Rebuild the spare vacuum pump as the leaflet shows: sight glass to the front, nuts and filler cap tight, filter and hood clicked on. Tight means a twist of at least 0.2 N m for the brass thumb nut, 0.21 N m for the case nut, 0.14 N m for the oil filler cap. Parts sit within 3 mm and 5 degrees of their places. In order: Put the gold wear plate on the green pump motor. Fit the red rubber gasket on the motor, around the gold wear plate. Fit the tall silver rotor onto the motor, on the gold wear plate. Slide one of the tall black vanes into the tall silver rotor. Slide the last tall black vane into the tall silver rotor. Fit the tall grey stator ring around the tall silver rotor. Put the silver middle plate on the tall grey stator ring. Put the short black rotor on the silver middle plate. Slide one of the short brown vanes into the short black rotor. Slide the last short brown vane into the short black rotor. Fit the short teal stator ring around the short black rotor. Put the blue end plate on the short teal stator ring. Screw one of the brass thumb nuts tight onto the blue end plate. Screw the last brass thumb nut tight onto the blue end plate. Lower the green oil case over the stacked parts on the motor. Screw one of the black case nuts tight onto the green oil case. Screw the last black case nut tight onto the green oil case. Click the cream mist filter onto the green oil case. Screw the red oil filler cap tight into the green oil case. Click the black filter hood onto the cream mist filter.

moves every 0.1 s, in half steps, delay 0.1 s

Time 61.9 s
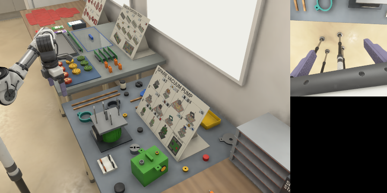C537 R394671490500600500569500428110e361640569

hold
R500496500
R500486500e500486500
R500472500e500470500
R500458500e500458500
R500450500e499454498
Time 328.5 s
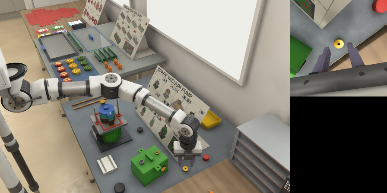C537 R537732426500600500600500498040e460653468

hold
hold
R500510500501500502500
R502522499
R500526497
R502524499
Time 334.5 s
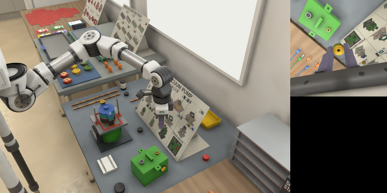C537 R510684440500600500499500600024e441617498

R468496518500466500500e476504529
R480496509500478500500
R492500503
R500500500
hold
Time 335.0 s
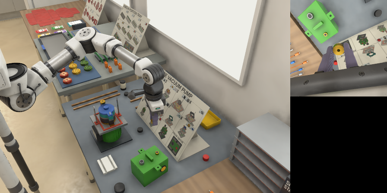C537 R504683444500600500474500597024e436616503

R498500501500498500500
R487500509500484500500
R474498516500468500500
R468496518500462500500
R467496519498462501500e474506529
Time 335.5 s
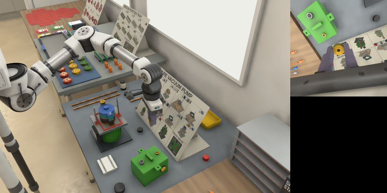C537 R501683446500600500463500593024e434615505

R468496518498462501500e476522532
R469498519500462500500
R467498519500462500500
R464496518501462502500e471492521
R467496519501462502500e474514526
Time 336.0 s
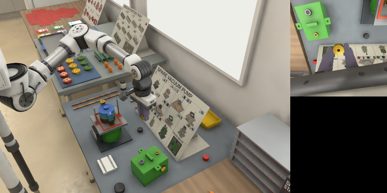C537 R492682451500600500433500574024e426615512

R468498518500462500500e474518526
R467498519500460500500
R464496518500460500500
R464496518501462502500
R467496519501462502500e467492516
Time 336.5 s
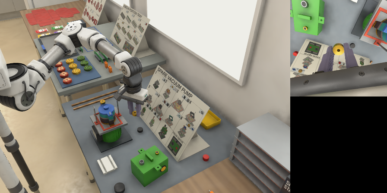C537 R483681456500600500410500544024e418615518

R467496519500462500500e469516525
R463496521500462500500e465520527
R462496522500462500500
R461496521498462501500
R457496523498462501500
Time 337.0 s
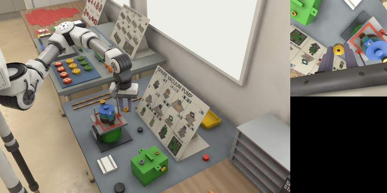C537 R473680461500600500400500510024e408616524

R454496525501462502500
R449494529501462502500
R446498528500462500500
R451512528500470500500
R459524525500480500500
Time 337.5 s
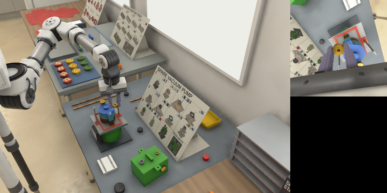C537 R460679468500600500404500473024e392612528

R474530516500490500500
R489532505e493518507
R497530502
R500524500
R500512500
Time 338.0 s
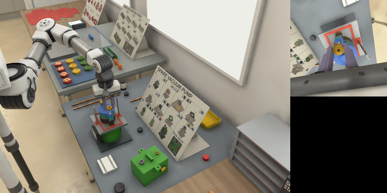C537 R454687472500600500407500464024e386615530

hold
hold
R500502500
R497504500
R497506500
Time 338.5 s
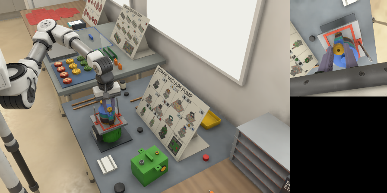C537 R454689472500600500406500465024e386615530

R500504500
hold
hold
R500500500
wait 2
R500502500
R498504501
R498504501
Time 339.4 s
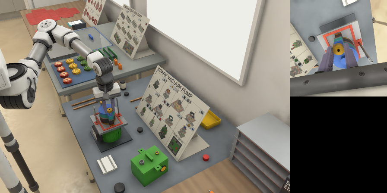C537 R454690472500600500406500465024e386616530

R500504500
R500506500
R501506502
R501506502
R500504500
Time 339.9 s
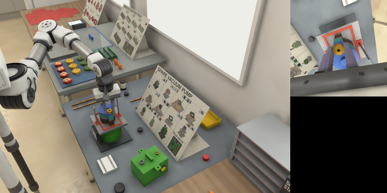C537 R454691472500600500406500465024e386616530

R500504500
hold
R501502502
hold
hold
R501502502500540500500
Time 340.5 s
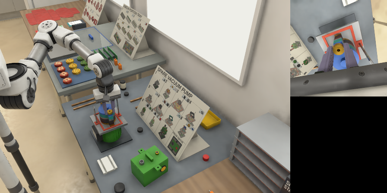C537 R454692472500600500406500465024e387617530

R501502502500582500500
R501502502500600500500
R500502500500600500500e503532508
R500502500500600500500
R500502500500602500500
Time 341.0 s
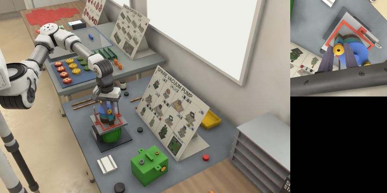C537 R454692472500600500405500530024e387622532

R500504500500602500500
R500504500500602500500
R500504500500600500500
R501504502500600500500
R498504501500602500500
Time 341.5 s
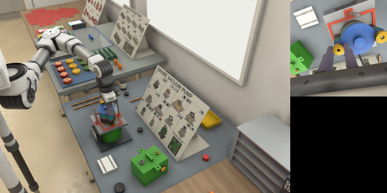C537 R454692472500600500468500595024e388628533

R498504501500602500500e501528504
R498504501500600500500
R498504501500600500500
R500504503500602500500
R500504503500602500500
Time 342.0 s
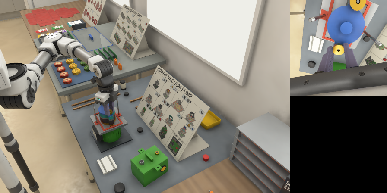C537 R454692472500600500557500582024e388633534

R501504502500600500500
R501504502501600502500
R501504502500602500500
R501504502500602500500e501522502
R501504502500600500500
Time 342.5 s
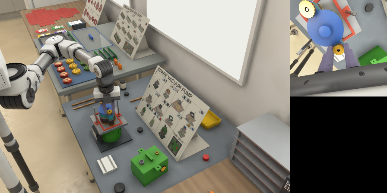C537 R454692472500600500600500502024e389637534

R501504502500600500500
R501504502500600500500
R501504502500600500500
R501504502500602500500
R501504502500602500500
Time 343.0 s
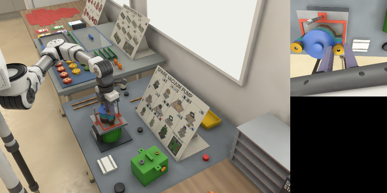C537 R454692472500600500562500421024e389641534

R501504502500600500500
R501504502500600500500
R501504502500602500500
R501504502500594500500
R501504502500560500500e500514500
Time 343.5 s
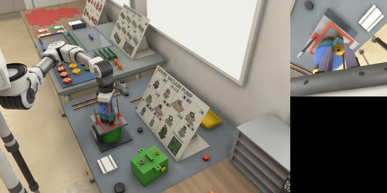C537 R454692472500600500473500404024e390644534

hold
hold
hold
R501502502500500500514
R501502502500500500509
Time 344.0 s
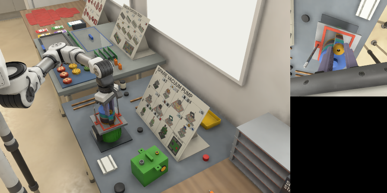C537 R454692472500600500449500414024e390646534

hold
hold
hold
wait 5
R499502498
R500504500
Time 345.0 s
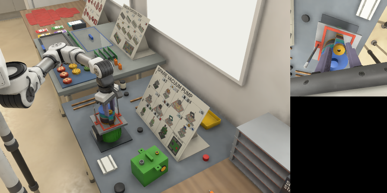C537 R454692472500600500449500414033e390646534

R500502500
hold
hold
R500500500500456500500
R500500500500412500500
R500500500500396500500
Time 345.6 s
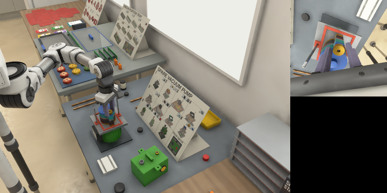C537 R454693472500600500460500408033e390646534

R500500500500394500500
R502502499500394500500e500496500
R502502499500394500500
R500500500500394500500
R498500501500392500500
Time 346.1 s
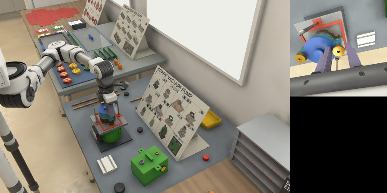C537 R454693472500600500554500416033e390643534

R497500500500392500500
R499500498500394500500e500494500
R500500500500394500500
R501500502500394500500
R501500502500394500500
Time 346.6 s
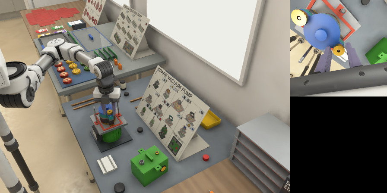C537 R454693472500600500600500500033e389640534

R500500500500394500500
R500500500500394500500
R500500500500394500500e500492500
R500500500500394500500
R500500500500394500500
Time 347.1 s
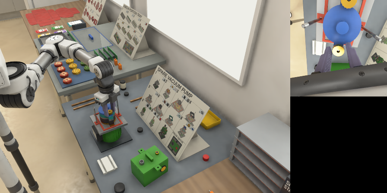C537 R454693472500600500554500584033e389636534

R500500500500394500500
R500500500502394499500
R500502500502394499500e500488497
R500500500500392500500
R500500500500392500500
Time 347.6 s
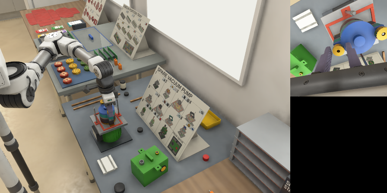C537 R454693472500600500459500591033e388632534

R500500500500394500500
R499502498500394500500e500486497
R500502500500394500500
R500500500500394500500
R500500500500402500500
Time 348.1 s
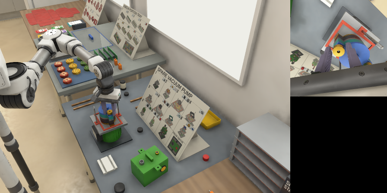C537 R454693472500600500401500515033e388628533

R500500500500438500500
hold
R500500500500496500500
hold
R500500500
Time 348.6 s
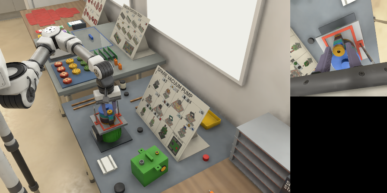C537 R454693472500600500406500467033e388624533

R500500500500502500467
hold
hold
hold
hold
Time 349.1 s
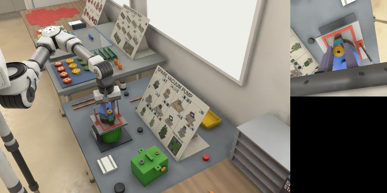C537 R454693472500600500405500468024e388624533

hold
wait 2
R501500502500540500500
R501500502500582500500e502522506
R501500502500598500500
R501500502500598500500
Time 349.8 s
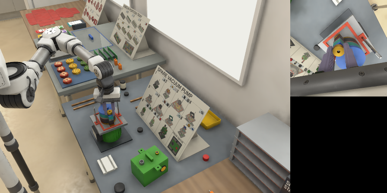C537 R454693472500600500400500506024e388627533

R501500502500598500500
R501500502500600500500
R501500502500600500500e502522503
R501500502500600500500
R501500502500598500500
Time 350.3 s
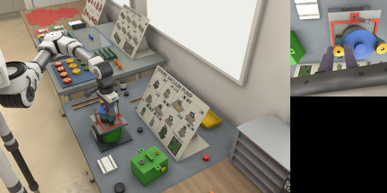C537 R454693472500600500445500584024e388631534

R501500502500598500500
R501500502500600500500
R503500500500600500500
R503500500500598500500e504518502
R501500502500598500500
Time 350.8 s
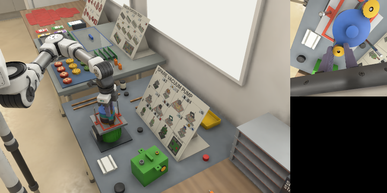C537 R454693472500600500535500594024e389635534

R501500502500600500500
R500502500500600500500
R500502500500600500500
R500502500500600500500e503516500
R500500500500598500500
